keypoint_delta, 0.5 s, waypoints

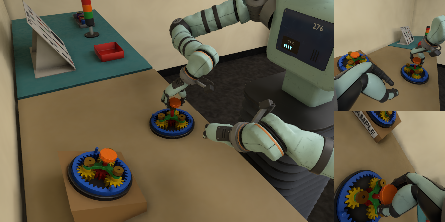R 27 529 754, 4 96 28, -98 9 -16, 27, tips 13 17 105, 18 57 106, 4 55 105. L 130 462 520, 11 73 67, 99 0 -17, 3, tips 12 -28 104, 13 -51 105, 5 -37 62. Base. Camera 620, 0 60 80, 100 0 0

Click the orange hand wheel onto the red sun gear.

R504498537487513439496505439t500501500i500498499m500500500 L500500501505500499496500500t500500500i500500500m500500500 B500500500
